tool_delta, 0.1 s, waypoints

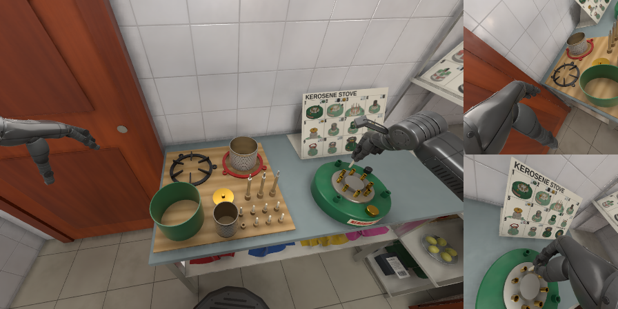R 431 442 426, -7 100 2, 43 1 90, 0, tips 16 41 124, 24 51 126, 7 53 126, -10 41 59, -22 40 53. L -385 319 295, 0 100 1, -34 1 -94, 96, tips 15 12 123, 21 -106 124, 4 -106 125, -13 -107 122, -28 -104 102. Base. Head 5 45. Camera 632, 0 71 71, 100 0 0

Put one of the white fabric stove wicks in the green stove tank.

R477525505499500499500t500507498i499496499m500496498r500500500l501500500 L499500500499500499500t500500500i500500500 B500501500 E501499
